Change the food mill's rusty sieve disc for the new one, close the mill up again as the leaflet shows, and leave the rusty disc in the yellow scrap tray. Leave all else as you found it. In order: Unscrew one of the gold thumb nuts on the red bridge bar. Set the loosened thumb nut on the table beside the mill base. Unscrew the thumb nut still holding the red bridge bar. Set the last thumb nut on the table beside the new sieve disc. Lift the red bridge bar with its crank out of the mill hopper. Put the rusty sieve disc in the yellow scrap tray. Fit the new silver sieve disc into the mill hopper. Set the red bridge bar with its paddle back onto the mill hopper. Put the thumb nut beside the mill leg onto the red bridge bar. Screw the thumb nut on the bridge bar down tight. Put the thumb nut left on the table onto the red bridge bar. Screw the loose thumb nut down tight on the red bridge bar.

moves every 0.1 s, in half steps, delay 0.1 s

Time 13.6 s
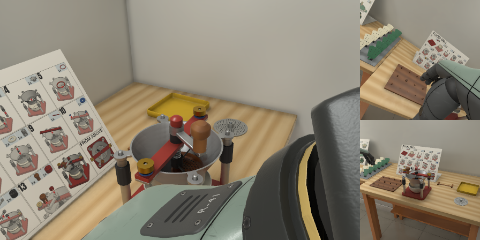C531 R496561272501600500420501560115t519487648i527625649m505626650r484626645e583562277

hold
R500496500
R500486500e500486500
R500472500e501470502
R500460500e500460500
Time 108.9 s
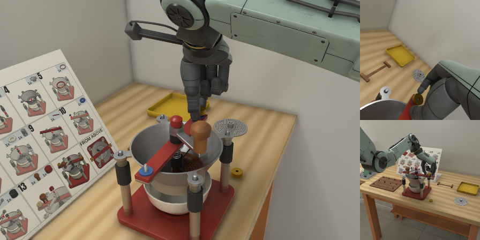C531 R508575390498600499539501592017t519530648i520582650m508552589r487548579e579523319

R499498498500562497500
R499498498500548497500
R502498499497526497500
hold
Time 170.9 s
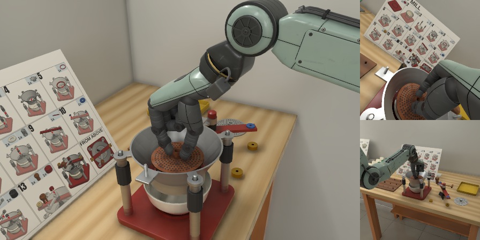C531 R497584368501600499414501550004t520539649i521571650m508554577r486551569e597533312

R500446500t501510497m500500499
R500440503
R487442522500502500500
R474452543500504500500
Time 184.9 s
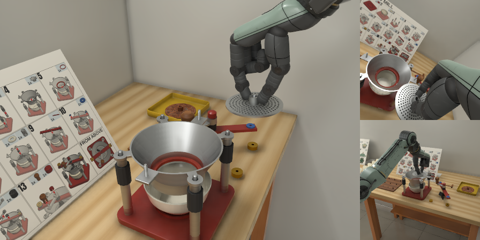C531 R530560374501600499423501564004t521539648i522570650m508554576r486551567e613538305

R413524489500488500500
R402526488500486500500t500509498
R400528486501486502500
R416540486500488503500
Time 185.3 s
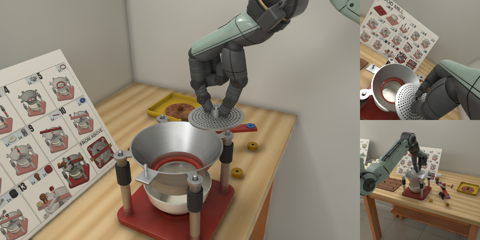C531 R512565372502600499418502557004t521539648i522570650m508554576r486551567e603535310

R436554487500492503500
R464566492
R489572496501498502500
R500562500
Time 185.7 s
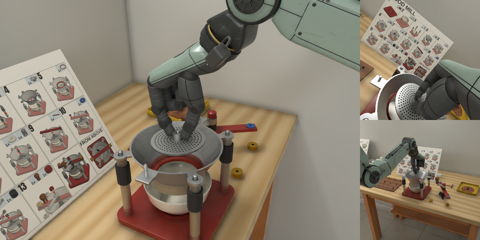C531 R497576369502600499415502552004t520539648i522570650m508554576r486551567e596532312

R501544502
R501522502
hold
R502500499
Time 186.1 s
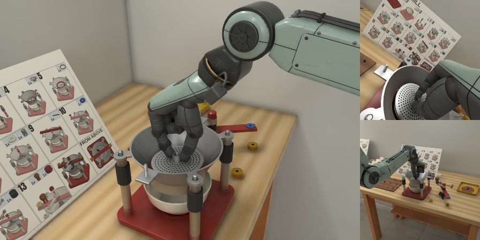C531 R497586369502600499414502551004t520539648i522570650m508554576r486551567e597532312

hold
R500502500
R500508500
R500516500500500503500
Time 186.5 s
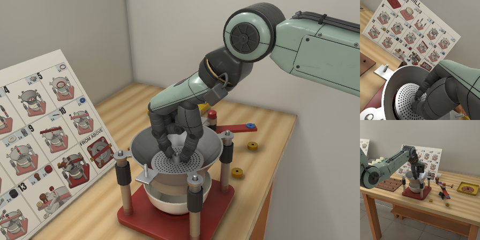C531 R497587369501600499414501551004t520539648i522570650m508554576r486551567e597532312

R500518500
R502518499500500500500
R502518499
R499516498
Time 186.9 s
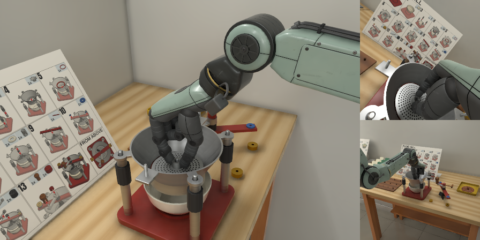C531 R497591369501600499414501551004t520539648i522570650m508554576r486551567e597533311

R499508498t502509498
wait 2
R500502500t502507498i501494498
Rt500502499i500498499
Rt500499500i500501500
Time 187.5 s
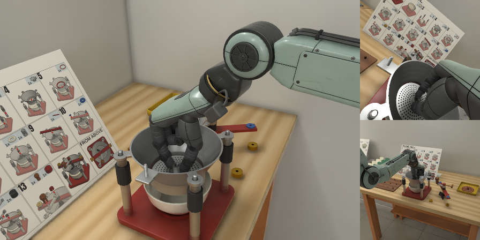C531 R497593369501600499414501551005t520538648i522570650m508554576r486551567e597533311

R500496500
R501476502t500499500i500501500
R501452502t500499500i500501500
R502436499t500497500i499504500m500499502r500499502
R500432500t500494500i499508500m500501505r500498506
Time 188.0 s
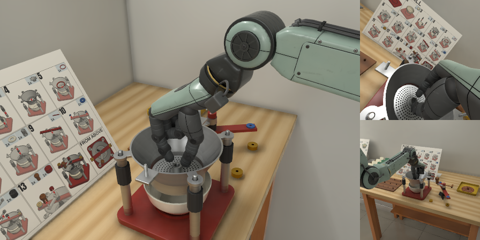C531 R497587369500600499414501551007t520537648i522571650m508554576r486551567e597533311

R501430504500502500500t500491500i498511500m500500506r500499506
R506434516500508500500t500489500i499512500m500496507r500499507
R520450547499526498500t500491500i499510500m500497506r500499506
R532466579499544498500t500495500m499500506r500499505
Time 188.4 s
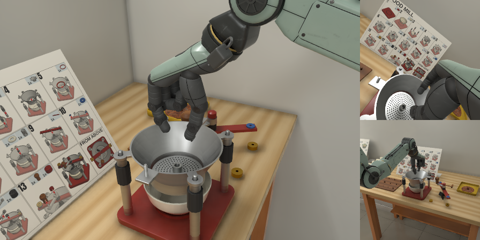C531 R498572370500600500416500554021t520528648i520583650m508553583r486550574e596532312

R538478595499552498500t500499500m499501505r500499503
R540486600502554499500m500500503r500500502
R539494602502556499500m500500502
R537506600502556499500
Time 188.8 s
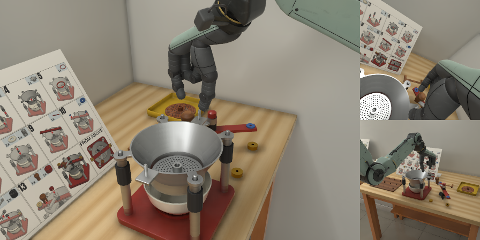C531 R505567390500600499441501581028t519524648i520589650m508552589r486548579e594530318

R535528594502552499500
R531550584502548499500
R528562571502540499500
R522564555503530500500
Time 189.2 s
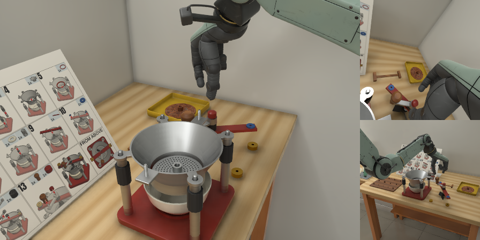C531 R513572410500600498477502597028t519524648i520589650m508552590r486549580e589525326

R512552532503518500500
R504538510
R500522500502502499500
hold
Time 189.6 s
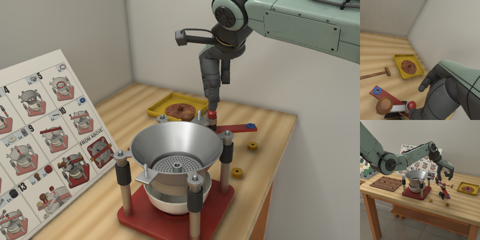C531 R516584418500600498492502600028t519524648i520589650m508552590r486549580e586522331

hold
hold
hold
Rt500496501i500505501m500500505
Rt500485502i501514502m499505525
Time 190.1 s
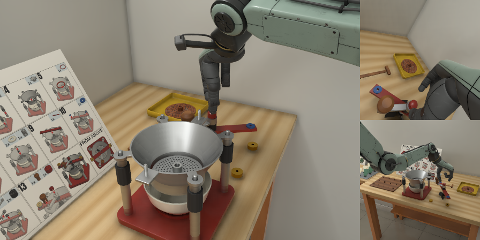C531 R516585418500600499493501600028t519524648i520589650m508552590r486549580e586521330

Rt500473501i504526501m498532550
Rt500469498i508527499m498560552
Rt500478497i507520497m501558532
Ri507510498m503544509
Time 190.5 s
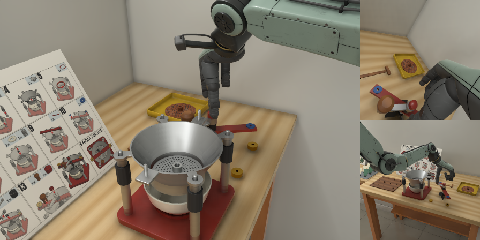C531 R516585418500600499493501600081t519498650i524615652m506581641r486549580e586521330

Rt500496499m502521500
hold
hold
R500510500t500506501i500499500m500498500
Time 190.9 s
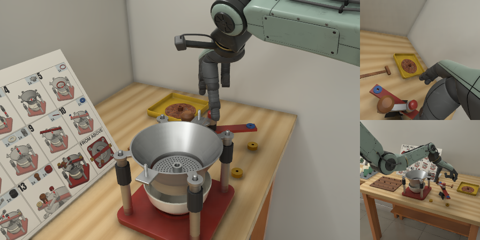C531 R516585418500600499493501600115t519487647i531624650m508625650r486549580e586521330

R503522500t500509501i500495500m500494500
R503526500t500512501i500493500m500491500
R500524500501498502500t500511500i500493499m500490500
R500522500t500511500m500490500
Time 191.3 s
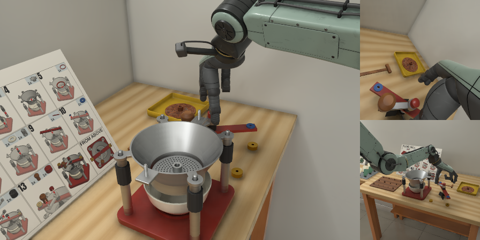C531 R517589418500600499493501600103t520496649i530616652m508620650r486549580e586521331

R502524499t500510500i500495499m500489500
R500526500t500511500i501493499m500489500
R500526500t500511500i501491500m500489500
R500524500t500511500i500490500m500489500
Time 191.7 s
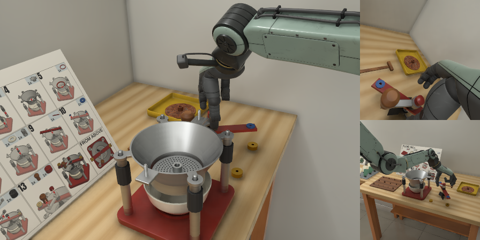C531 R517594418500600499492501600078t520509649i530608650m508606650r486549580e586521331

R500524500t500509500i500489500m500489500
R498524501t500507500i500489500m500490500
R500526500500498500500t500501500i500495500m500495500
R499524498t500502500i500495500m500497500
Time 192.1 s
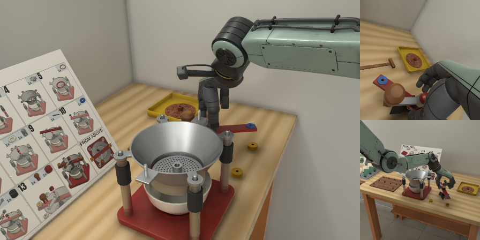C531 R516600418500600499492501600053t520521649i531594650m508592650r486549580e584520332

R499520498t500500499i500499500
R500510500t500505499i500497499m500497499r500500498
R500504500t500501500i500498500m500499500r500499500
R500500500t500502500m500499500r501500500
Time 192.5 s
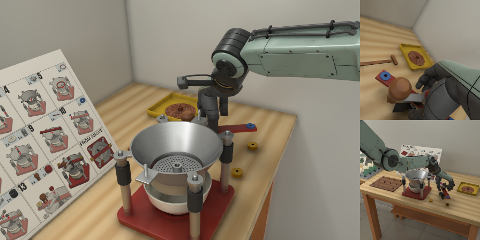C531 R516604418500600499491501600047t520523648i531590650m508589650r486549579e583519333

Rt500499501m500501501r500500501
Ri500499500m500499500
Rt500503500i500495500m500495500
Rt500505500i500495500
Rt500505500i500495500m500495500
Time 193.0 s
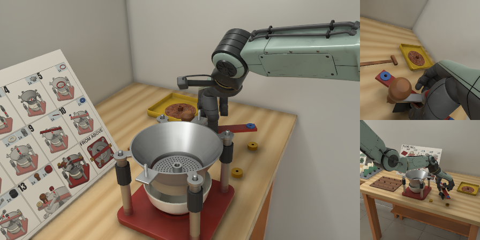C531 R516604418500600499491501600041t520525649i531586650m508586650r486548580e583519333

Rt500504500i500495500m500495500
Rt500504500i500495500m500495500
Rt500504500i500495500m500495500
Rt500505500i500495500m500495500
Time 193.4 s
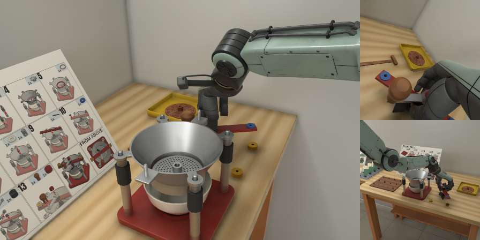C531 R516604418500600499491501600030t520530649i531580650m508579650r486548580e583519333

Rt500499500i500495500m500495500
Ri500495500m500495500
Ri500494500m501500500
Ri500494500
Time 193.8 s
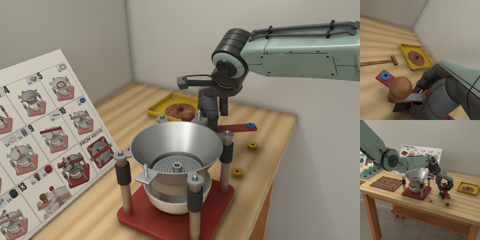C531 R516604418500600499491501600025t520530649i531574650m508574650r486548580e583519333

Rt500506499i500498499m500498499
Rt501514497i499495498m499493498r500500497
Rt502522494i498492496m499489496r500500496
Rt502522494i498490496m499490496
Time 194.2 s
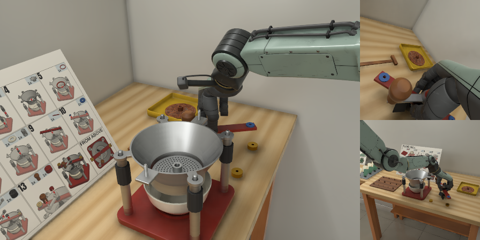C531 R516604418500600499491501600022t519532649i531572650m508573650r486548578e583519333

Rt502522494i498489496m500489496r500500497
Rr500500497
R500498500r500500497
R500492500m499490496r500501497
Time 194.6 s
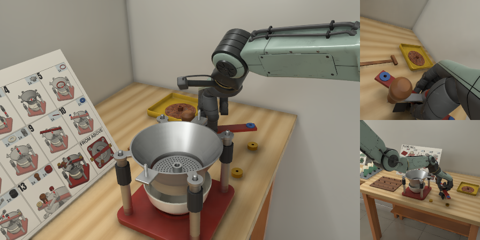C531 R516604418500600499491501600020t520532648i531572650m509572650r486548574e583519333

R500484500r500501497
R498480501
R501478502r500501497
R501478502
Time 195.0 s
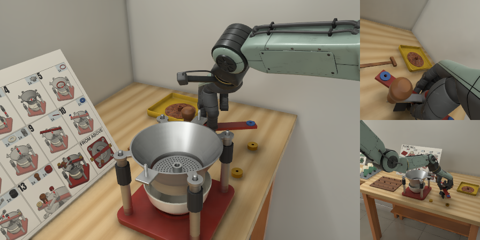C531 R516601418500600499491501600020t520533649i531572650m508572650r486549570e584519333

R500480500
Rr500502498
hold
hold
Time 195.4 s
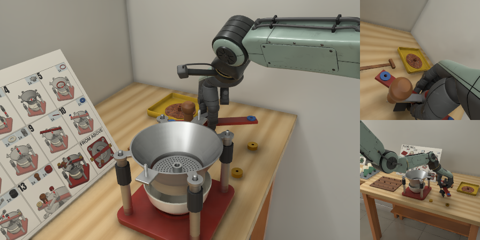C531 R516598418500600499491501600020t520533649i531572650m508572650r486551568e585520332

hold
hold
R502478499
R500458497
R499440493500498500500
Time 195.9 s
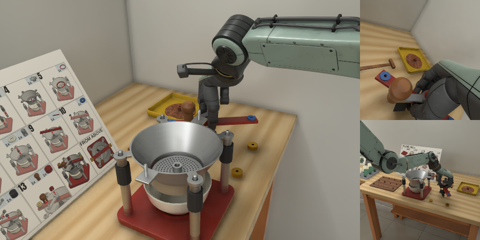C531 R516597418500600499491501600020t520533649i531572650m508572650r486552567e585521331

R496430490500496500500
R494426484500490500500
R490428477499486498500
R489430475499486498500
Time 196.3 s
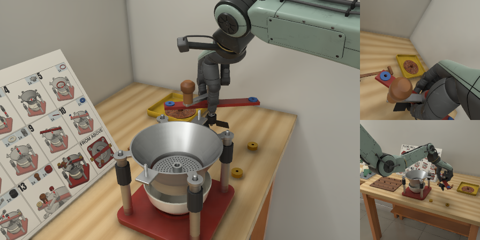C531 R516582416499600500487500599020t520533649i531572650m508572650r486552567e588523328

R489432475499484498500
R489432475500484500500
R489430475500484500500
R488430474499484498500
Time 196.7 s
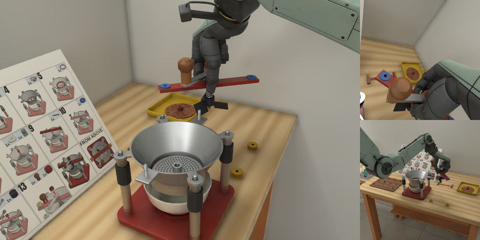C531 R513567410500600500476500597020t520533649i531572650m508572650r486552567e589525326

R485434471499482498500
R483440462497478500500t501522494i498490497m499489495
R480452453497472500500
R477470440500468500500
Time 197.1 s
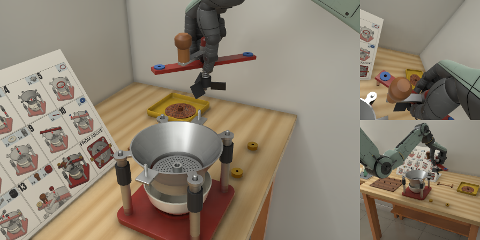C531 R510554403500600500462500592020t520533649i531572650m508572650r486552567e588525325

R475486432500464500500
R472496429499462498500
R471500430497460500500
R472504432498460501500
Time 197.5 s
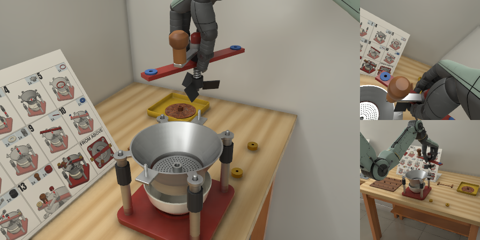C531 R504549389501600500438500579020t519533649i530572650m508572650r486552567e589527321

R472506434498462501500
R475514435500464500500
R479524439500466500500
R484544458498476501500
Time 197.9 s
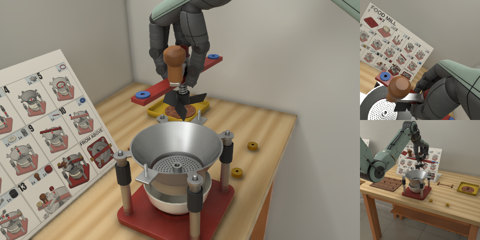C531 R498552374501600501418500557020t519533649i530572650m508572650r486552567e591529316

R490560479498488501500
R498570491
R500566497
R500550500
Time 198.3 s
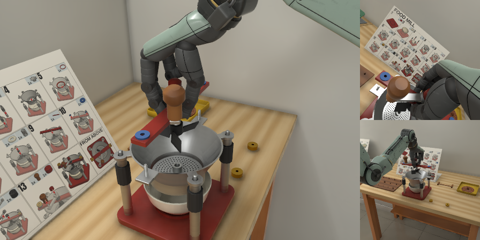C531 R496564368501600501412501547020t519533649i530572650m508572650r486552567e594531313

R503532500
R503514500
R503502500500500500500
hold
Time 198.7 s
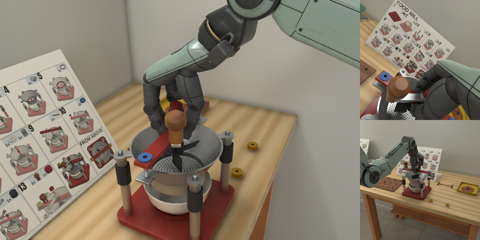C531 R496573368501600500412500547020t519533649i530572650m508572650r486552567e596532312

hold
hold
R497502500497500500500
R494508500496500501500
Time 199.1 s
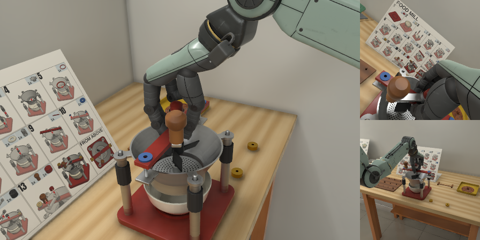C531 R496573368501600500412501547020t519533649i530572650m508572650r486552567e596532312

R497510500
R501508502
R503504500
hold
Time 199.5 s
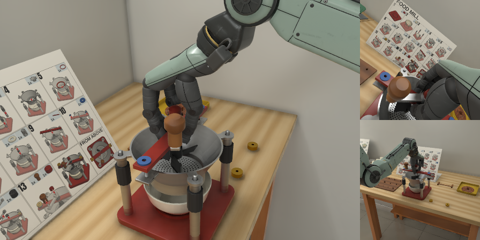C531 R495575368500600498412501547020t519533649i530572650m508572650r486552567e596532313

hold
Rt500522494i499490497m500488494
hold
R500498500497498500500
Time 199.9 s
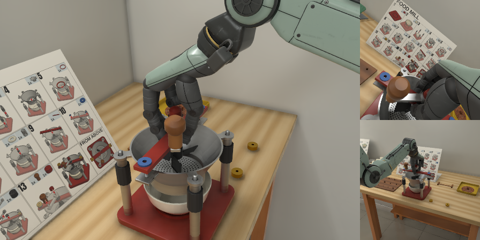C531 R495575368500600498412501547020t519533649i531572650m509572650r486552567e596532312

R498500501490498498500
R500502503486500496500
R500502503490500498500
R500500500494500500500
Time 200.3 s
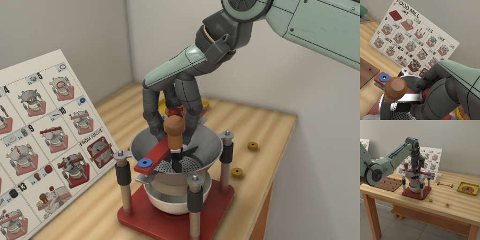C531 R495576368502600492412506547020t519532649i531572650m509572649r486552567e594531315

R502500499
R502502499
R500504500
R500504500
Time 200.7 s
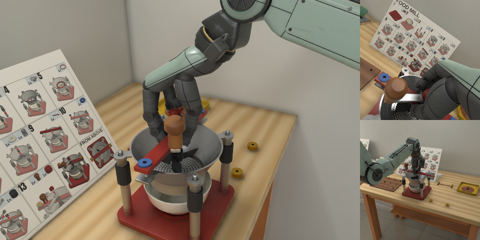C531 R495576368502599490412506546020t519532649i531572650m509572649r486552567e594530315

R500504500503500500500
R502504499
R502500499503500500500
hold
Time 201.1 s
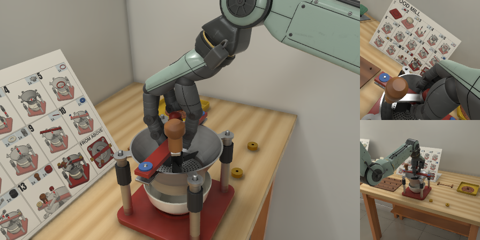C531 R495578368502600491412506547020t519532649i531572650m509572649r486552567e594531315

hold
hold
R500500500501498502500
R502504499504498502500
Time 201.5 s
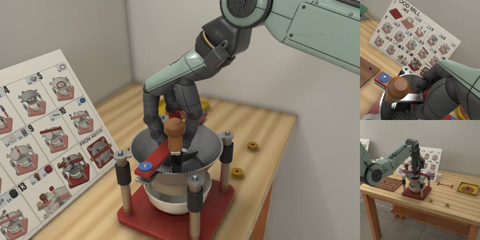C531 R495578368502600492412505547020t519532649i531572650m509572649r486552567e594531315

R502506499504500502500
R502506499
R502504499501500502500
R502500499
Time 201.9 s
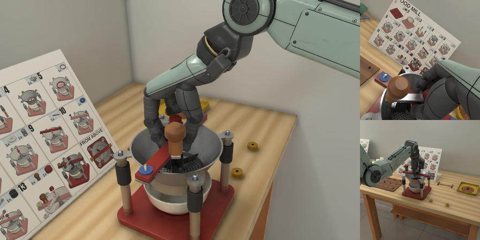C531 R495579368500600494411503546020t519532649i531572650m509572649r486552567e595531314

Rt502523493i499492497m498489495
hold
R502500499t501517496i499494498m499492497
R500500500t500506499i499498500m501497499
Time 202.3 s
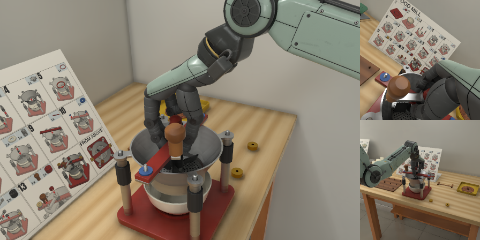C531 R496580368500600495411502546020t519533649i531572650m508572649r486552567e596532313

Rt500499500i499500500m501500500
Ri500501500m501501500
R500496500t500499500
R499478498502500499500i500501500m500501500
R499458498504500499500t500498500i500503500m500503500
